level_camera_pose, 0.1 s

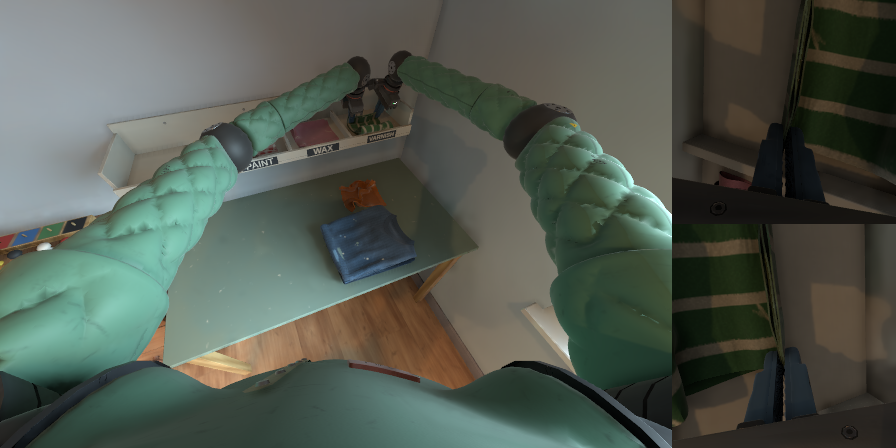R 176 477 964, -23 93 30, -42 -37 83, 4. L 62 477 922, -3 93 38, 24 37 -90, 5. Base. Head 0 52. Camera 1620, 0 79 61, 100 0 0
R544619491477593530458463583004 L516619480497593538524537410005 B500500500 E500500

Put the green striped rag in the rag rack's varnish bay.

R542621496477592531458462583000 L514620485497592538524538411006
